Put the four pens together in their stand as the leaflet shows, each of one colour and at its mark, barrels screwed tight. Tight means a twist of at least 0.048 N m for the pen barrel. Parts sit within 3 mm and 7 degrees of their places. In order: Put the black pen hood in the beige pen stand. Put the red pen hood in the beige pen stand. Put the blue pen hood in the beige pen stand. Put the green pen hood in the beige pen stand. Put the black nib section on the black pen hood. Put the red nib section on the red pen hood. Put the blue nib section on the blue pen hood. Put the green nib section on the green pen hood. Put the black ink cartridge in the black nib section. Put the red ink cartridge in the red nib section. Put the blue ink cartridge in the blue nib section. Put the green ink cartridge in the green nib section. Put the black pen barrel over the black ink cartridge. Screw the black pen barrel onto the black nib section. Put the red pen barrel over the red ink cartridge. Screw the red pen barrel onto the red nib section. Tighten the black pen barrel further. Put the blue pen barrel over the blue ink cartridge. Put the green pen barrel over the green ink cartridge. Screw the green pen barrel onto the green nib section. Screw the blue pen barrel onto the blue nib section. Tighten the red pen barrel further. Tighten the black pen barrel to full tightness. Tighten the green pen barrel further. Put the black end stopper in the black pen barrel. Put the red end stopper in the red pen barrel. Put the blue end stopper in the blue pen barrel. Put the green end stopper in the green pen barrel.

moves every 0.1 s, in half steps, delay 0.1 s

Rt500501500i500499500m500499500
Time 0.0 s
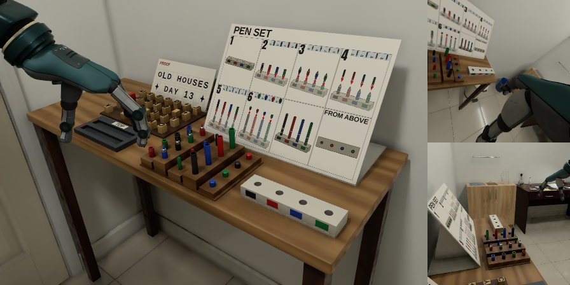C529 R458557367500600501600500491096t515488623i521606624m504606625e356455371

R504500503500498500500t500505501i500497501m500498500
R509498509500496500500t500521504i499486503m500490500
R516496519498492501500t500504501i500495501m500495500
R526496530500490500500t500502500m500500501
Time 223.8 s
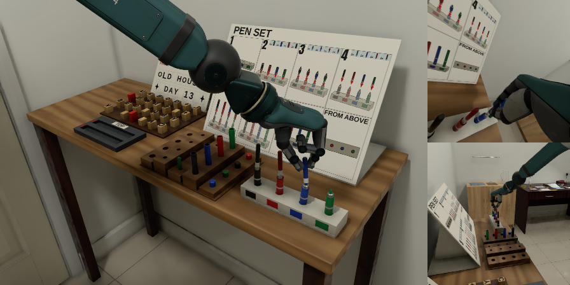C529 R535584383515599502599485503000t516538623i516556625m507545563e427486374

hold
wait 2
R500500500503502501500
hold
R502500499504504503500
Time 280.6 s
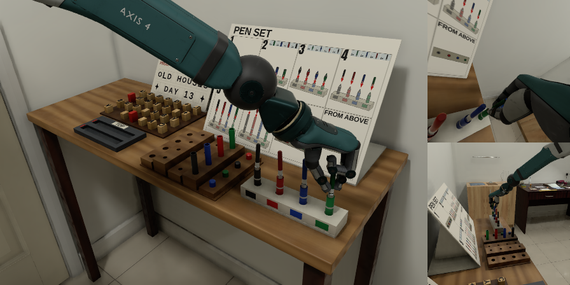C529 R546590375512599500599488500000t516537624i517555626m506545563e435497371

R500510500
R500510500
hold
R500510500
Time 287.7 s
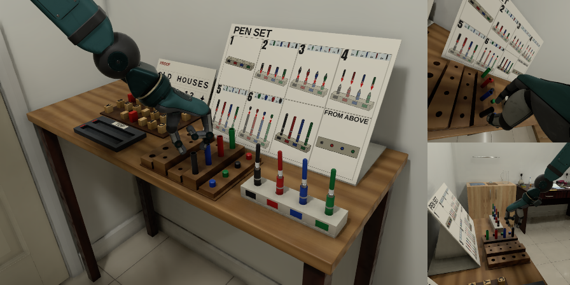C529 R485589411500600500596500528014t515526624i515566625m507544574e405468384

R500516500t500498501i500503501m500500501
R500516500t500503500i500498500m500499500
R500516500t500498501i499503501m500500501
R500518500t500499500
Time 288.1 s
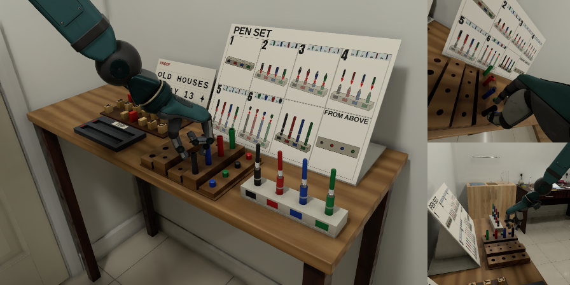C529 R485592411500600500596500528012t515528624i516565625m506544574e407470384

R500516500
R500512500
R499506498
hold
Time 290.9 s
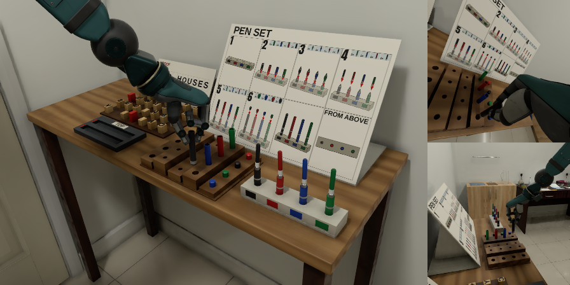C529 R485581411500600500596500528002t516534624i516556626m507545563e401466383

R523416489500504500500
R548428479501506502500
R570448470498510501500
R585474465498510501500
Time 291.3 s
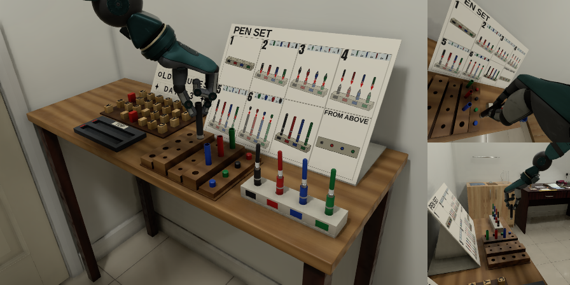C529 R494565407500600500597500524002t516534624i516556626m507545562e396463379

R588490466500510500500
R578498469500510500500
R567498474500508500500
R556498477499506498500
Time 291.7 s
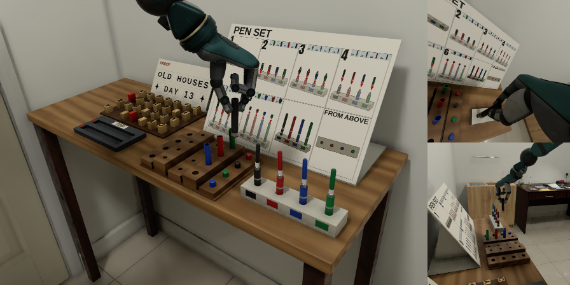C529 R509564402499600500598501518002t516534624i516556626m507545562e405467379

R543500483
R528506489501502497500
R516508492
R506510495
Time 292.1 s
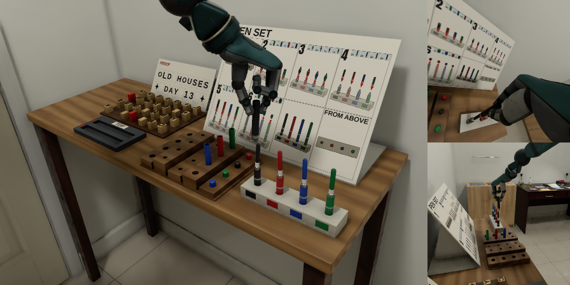C529 R517564399500600500599500516002t516534624i516556626m507545562e411471379

R502508499500500500500
hold
hold
hold
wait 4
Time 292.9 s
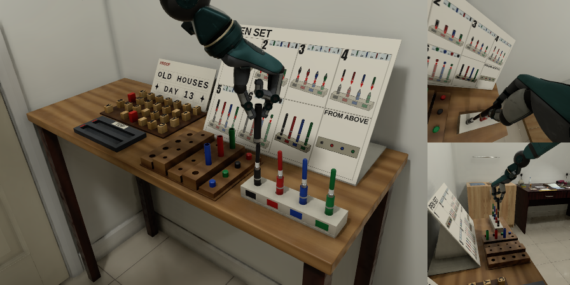C529 R518566399500600500599500515002t516534624i516556626m507545562e412472379

R499502498501500497500
R497504499500500496500
R496504500501500493500
R495504503501500493500
R497504504501500493500
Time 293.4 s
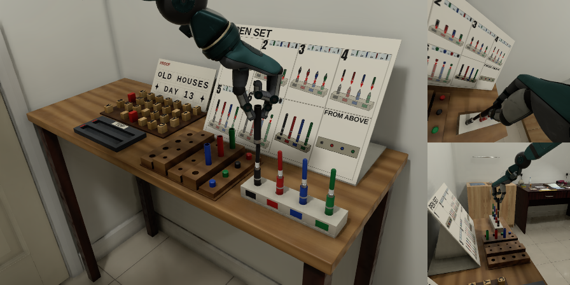C529 R517566399503600500599497516002t516534624i516556626m507545562e412472379

R500506500
R502506499
R500506500
R500506500
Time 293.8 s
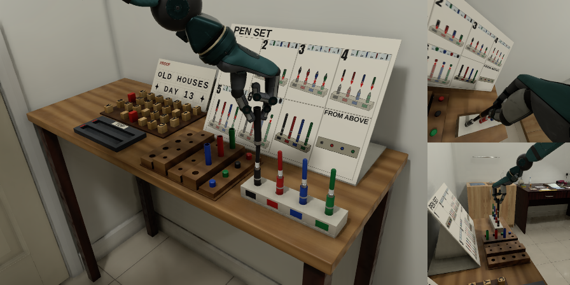C529 R517567399506600501599494516002t516534624i516556626m507545562e411471379

R500508500
R500508500
R497508499
R497508499
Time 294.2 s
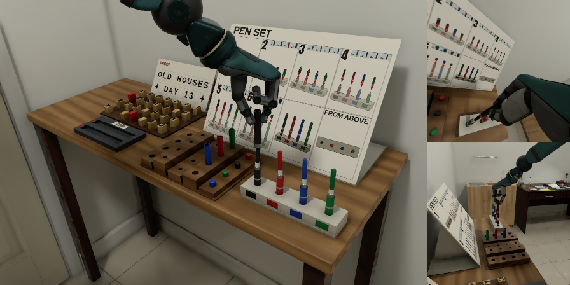C529 R517569399506600501599494516002t516534624i516556626m507545562e412472379

R497510499
R500512500
R500512500
R500510500
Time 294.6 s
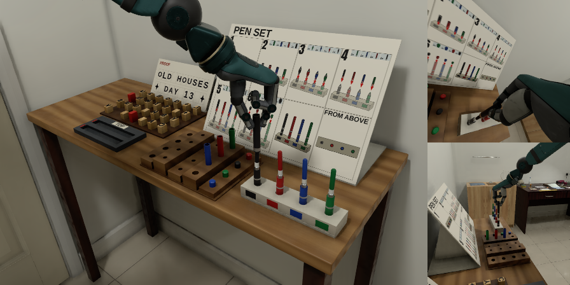C529 R517571399506600501599494516002t516534624i516556626m507545562e413472379

R500510500
R500512500
R500512500
R502512499
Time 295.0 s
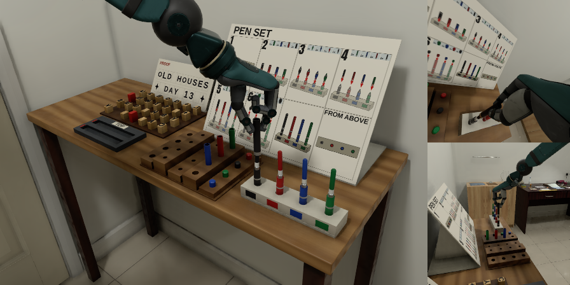C529 R517573399506600501599494516002t516534624i516556626m507545562e414473379

R502512499
R500512500
R500512500
R500510500
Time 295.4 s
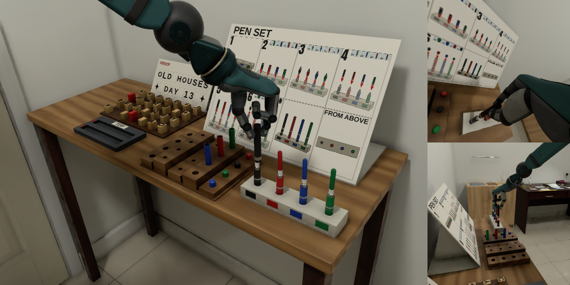C529 R517576399506600501599494516002t516534624i516556626m507545562e415474379

R500508500
R498508501
R498506501
R500506500
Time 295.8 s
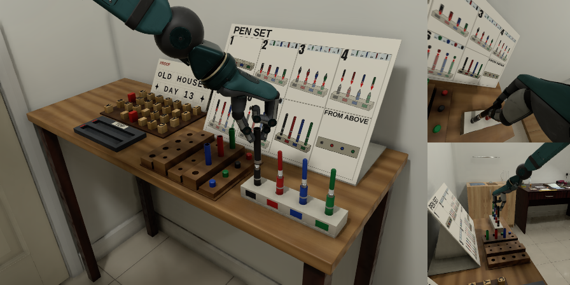C529 R517578399506600501599494516002t516534624i516556626m507545562e416475379

R499506498
R499506498
R499504498
R500504500
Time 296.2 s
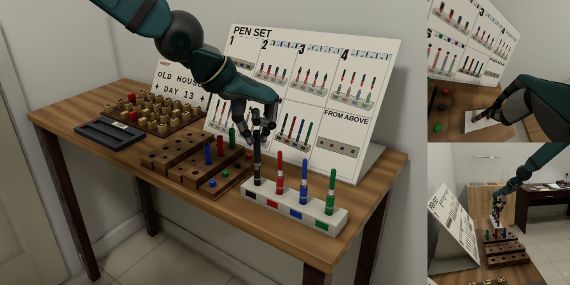C529 R517579399506600501599494516002t516534624i516556626m507545562e416475379

R500504500
R500504500
R500504500
R500506500
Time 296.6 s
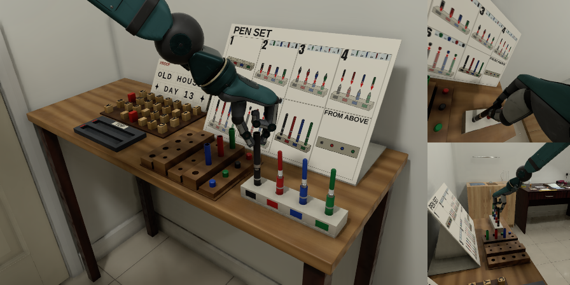C529 R517580399506600501599494516002t516534624i516556626m507545562e416476379

R500506500
R500500500
hold
hold
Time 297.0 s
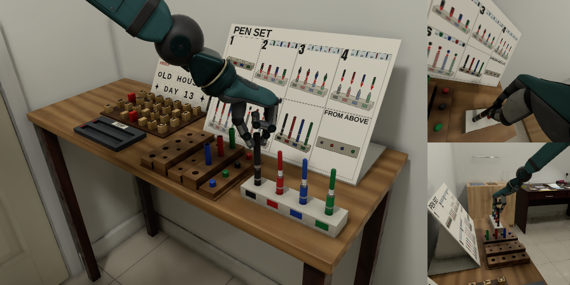C529 R517580399506600501599494515002t515534624i516556626m507545562e417476379

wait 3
Ri502488496
Rt501504498i501496498m500500501
Rt500495500i500504500m500500502
Rt498495500i501504500m500500503
Rt494498500i505503500
Rt491502500i509499500m500499502
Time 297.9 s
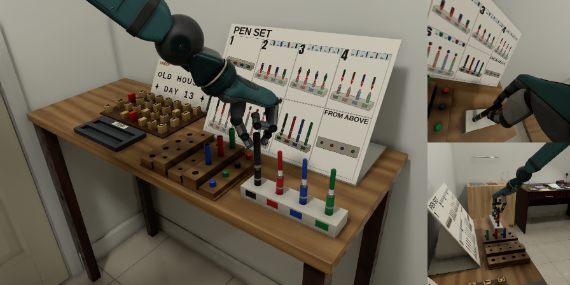C529 R517580399506600501599494516007t514530624i517560626m507545565e417476379

Rt490505500i509496500m500499502
Rt494506500i506494500
Rt501508500i500492499m500500502
Rt507510499i496489497
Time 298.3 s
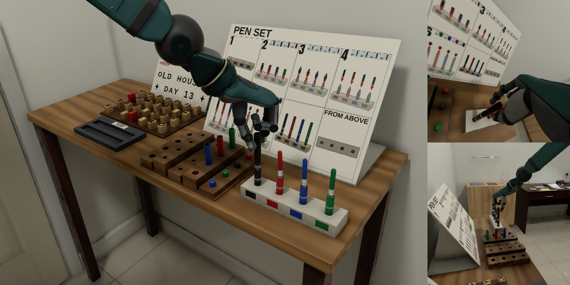C529 R517580399506600501599494516000t504535624i527556626m507544567e417476379

Rt509511498i494488496
Rt510506499i496493498
hold
Rt510507498i497492497
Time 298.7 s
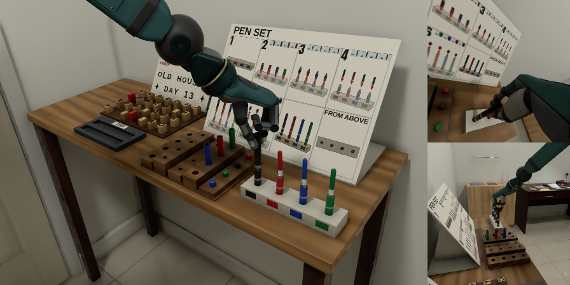C529 R517580399506600501599494516000t508538624i524553626m507544568e417476379

Ri496491496m500500501
Rt509509497
Rt509510496i497490495
Ri497490496
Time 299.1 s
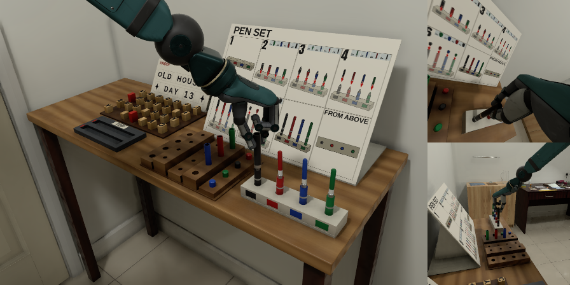C529 R517580399506600501599494516000t512534625i520555626m507544569e417476379

Rt507512496i498489496
Rt507513496
Rt502499500i499501500
Rt501496500i499504500
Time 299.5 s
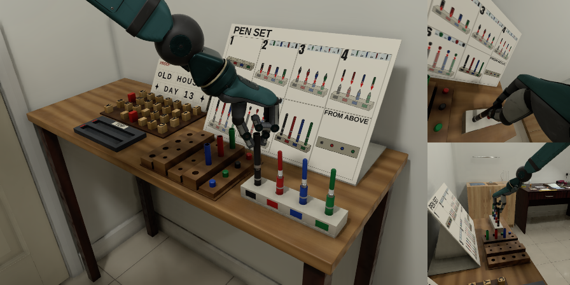C529 R517580399506600501599494516002t516534625i516557626m507544569e417476379

Ri500504499
Rt496498499i503502499
Rt492501500i508500500
Rt489504500i510497501
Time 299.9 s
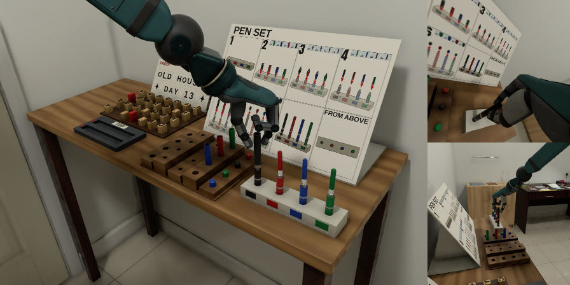C529 R517580399506600501599494516007t512530624i519560625m507545569e417476379

Rt491505500i509495500
Rt497507499i503493499
Rt504510499i497490498
Rt509511498i494488496
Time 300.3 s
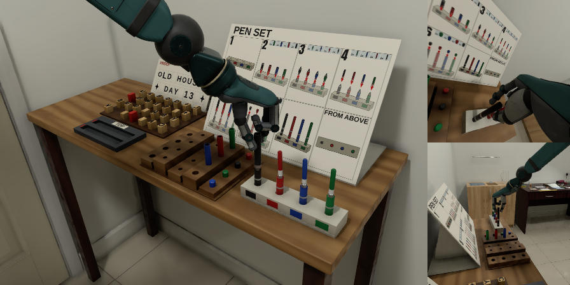C529 R517580399506600501599494516000t505536624i527554625m507545569e417476379

Rt510507499i495492497
hold
hold
Rt509508498i497492497
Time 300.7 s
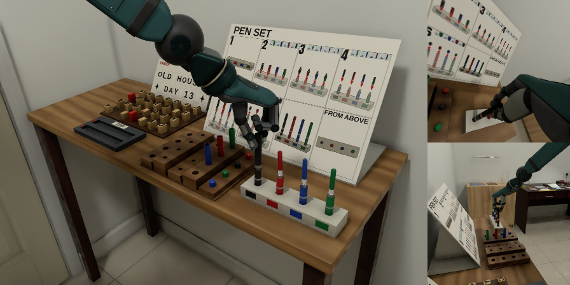C529 R517580399506600501599494516000t508537624i523553626m507545569e417476379

Rt509509497i496492496
Rt509509496i496491496
Rt509510496
hold
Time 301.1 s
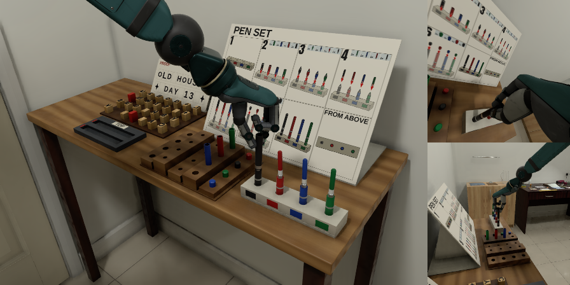C529 R517580399506600501599494516000t513536624i518554625m507545569e417476379

Ri500491497
Rt500494501i498506502
Rt500491501i498509501
Rt500490501i498510501
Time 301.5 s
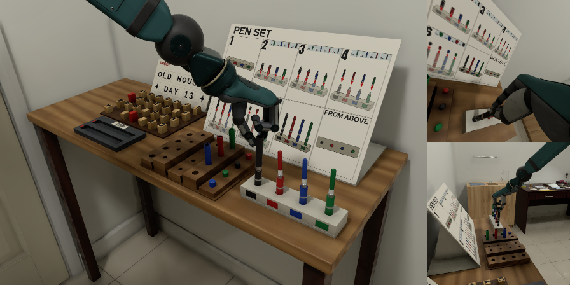C529 R517580399506600501599494516000t517536623i516555625m507545569e417476379

Rt498494501i501507501
Rt493498500i505502500
Rt489503500i509498500
Rt489506500i510495500
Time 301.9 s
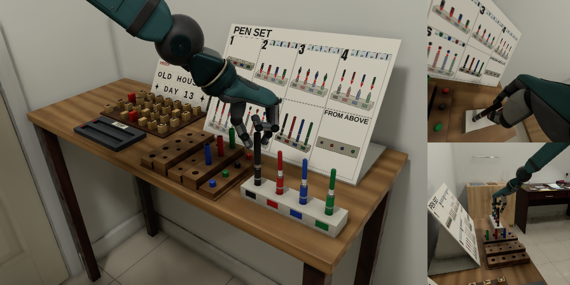C529 R517580399506600501599494516007t512530624i519560626m507545569e417476379

Rt495507500i506494500
Rt502508500i499492499
Rt508510499i495489497
Rt509510498i494489496
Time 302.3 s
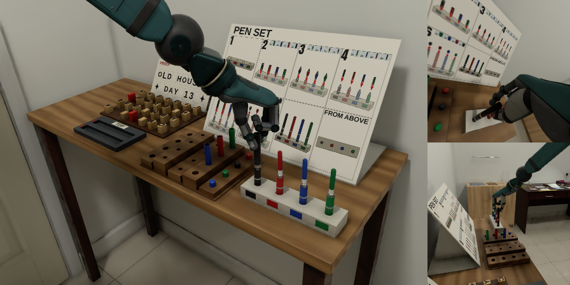C529 R517580399506600501599494516000t506538624i526553626m507545569e417476379

Rt510506499i496492497
Rt510507498
Ri497492497
Rt508509497i497491496
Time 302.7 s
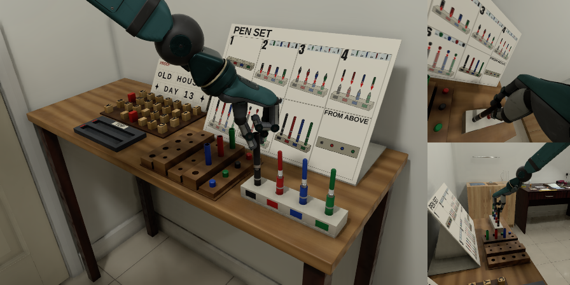C529 R517580399506600501599494516000t510536625i523554626m507545569e417476379

Ri497491496
Rt507511496i497490496
Rt507512496
Ri499489496
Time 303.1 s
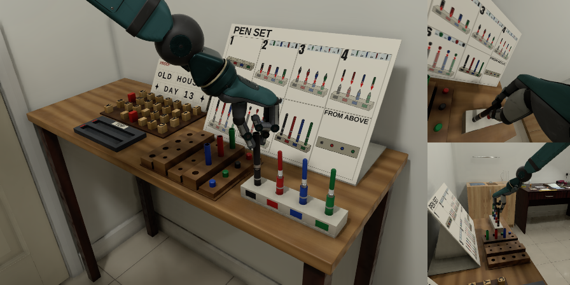C529 R517580399506600501599494516001t514534625i518556626m507545569e417476379

hold
Rt501498499i499502499
Rt500495499i498505499
Ri499504500
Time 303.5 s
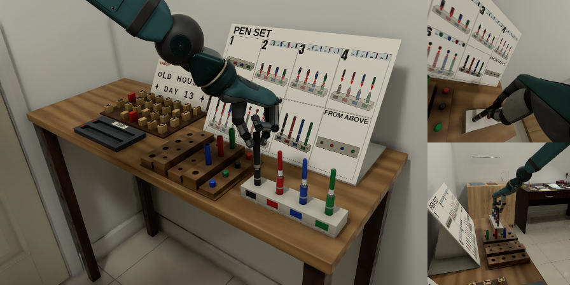C529 R517580399506600501599494516003t517533624i516558626m507545569e417476379

Rt495498500i504502500
Rt491502500i509499500
Rt488505500i510496500
Rt492506500i507495500
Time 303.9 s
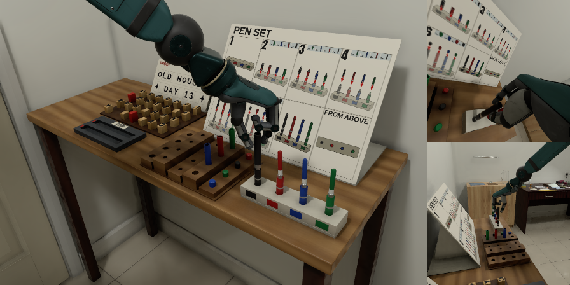C529 R517580399506600501599494516006t510531624i522560626m507545569e417476379

Rt499507500i502493500
Rt506510499i497490498
Rt509511498i494488496
Rt509506499i495492497
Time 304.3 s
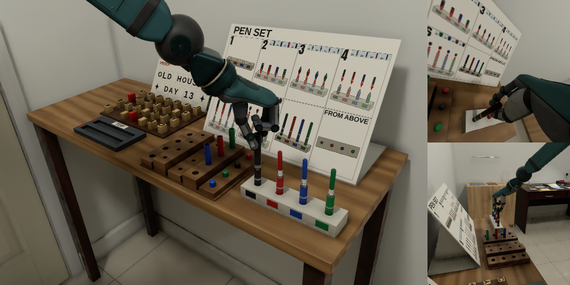C529 R517580399506600501599494516000t506539624i525552626m507545569e417476379

Rt509506499
Rt510507498
Ri497492497
Rt510509497i497491496
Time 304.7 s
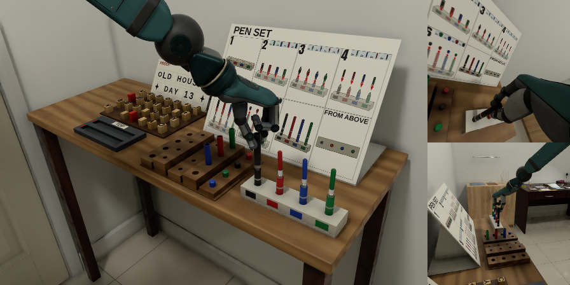C529 R517580399506600501599494516000t508537624i523554626m507545569e417476379

Ri497491496
Rt510511496i497490495
hold
Ri499488496
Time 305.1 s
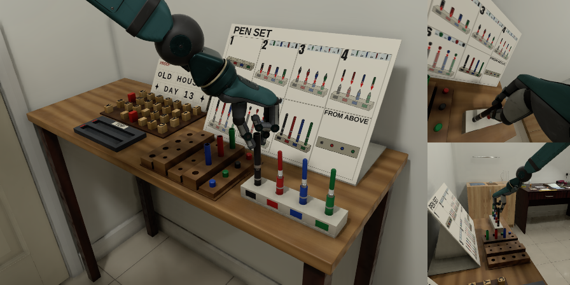C529 R517580399506600501599494516001t513534624i518556626m507545569e417476379

Rt503500500i499500500
Rt502497500i499503500
Rt500496499i499504499
Rt497497499i502503499
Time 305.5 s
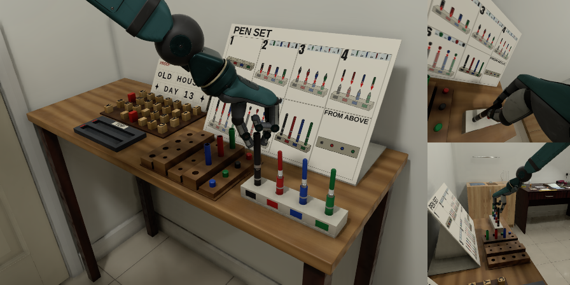C529 R517580399506600501599494516005t517532625i516559626m507545569e417476379

Rt492500500i507500500
Rt489503500i510497500
Rt489505500i509495500
Rt496507500i504494500
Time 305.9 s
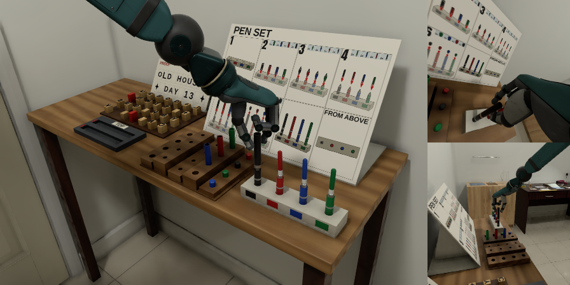C529 R517580399506600501599494516005t507532624i524559626m507545569e417476379

Rt503509499i498491498
Rt509511499i495488497
Rt510507499i495491497
hold
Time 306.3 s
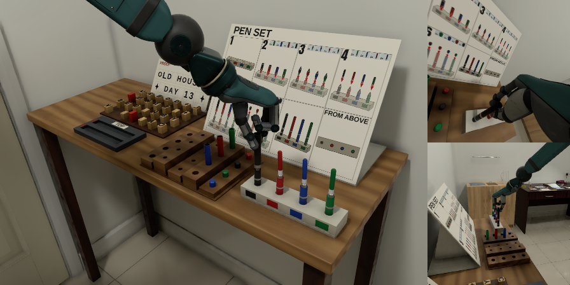C529 R517580399506600501599494516000t507539624i525552626m507545569e417476379

Rt509506498
R500502500t509508498i497492497
Rt509509497i496492496
Rt509510497i496491496
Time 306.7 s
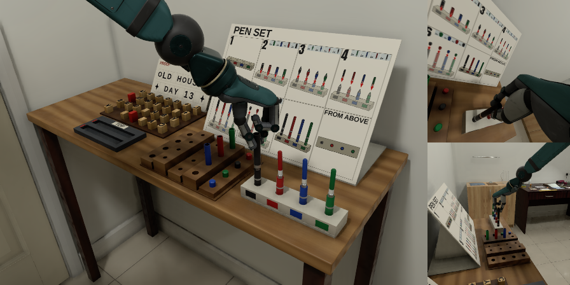C529 R517580399506600501599494516000t509536625i522554626m507545569e417476379

Rt509511496i497490496
Ri498489496
Rt508513496
Rt504500500i499500500
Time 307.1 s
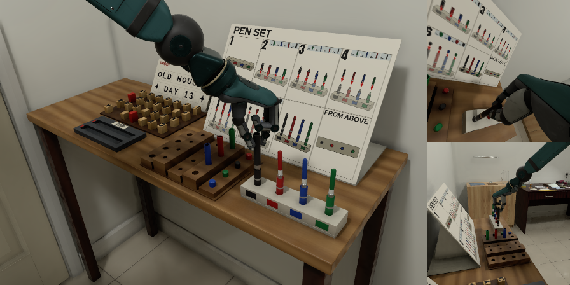C529 R517580399506600501599494516001t513534625i516556626m507545569e417476379

Rt503498500i500503500
Rt502496499i500504499
Rt499497499
Rt494499500i504502500
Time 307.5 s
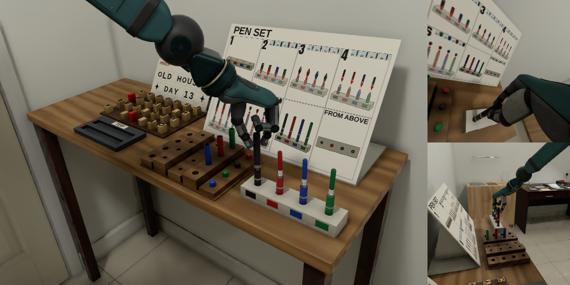C529 R517580399506600501599494516006t517531624i516559625m507545569e417476380

Rt490502500i509499500
Rt489505500i510496500
Rt493506500i507494500
Rt500508499i500492499
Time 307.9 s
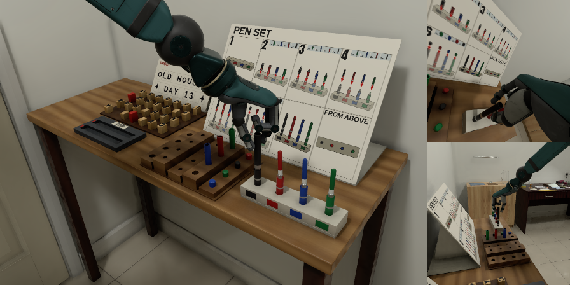C529 R517580399506600501599494516003t505533624i526558626m507545569e417476380

Rt507511499i496489498
Rt509511498i494488496
Rt510506499i496492497
hold
